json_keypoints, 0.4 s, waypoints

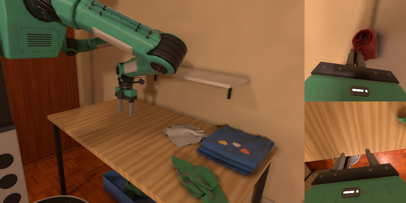R 372 -243 212, 1 0 -100, 3 -100 0, 65. L 880 111 492, 94 -14 -30, -30 5 -95, 9. Base. Camera -230 -973 584, 70 64 -32, 69 -72 4
{"right": {"points": [371.3, -242.7, 332.4, 371.0, -200.5, 212.2, 373.1, -286.0, 212.6]}, "left": {"points": [766.5, 127.8, 528.4, 875.2, 111.3, 478.2, 884.0, 109.9, 506.3]}, "base": [0.0, 0.0, 0.000]}

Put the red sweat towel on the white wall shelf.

{"right": {"points": [371.3, -242.7, 332.3, 371.0, -200.5, 212.1, 373.2, -286.0, 212.5]}, "left": {"points": [702.0, 115.4, 458.8, 814.7, 108.9, 416.2, 821.2, 108.4, 441.2]}, "base": [0.0, -0.2, 0.000]}
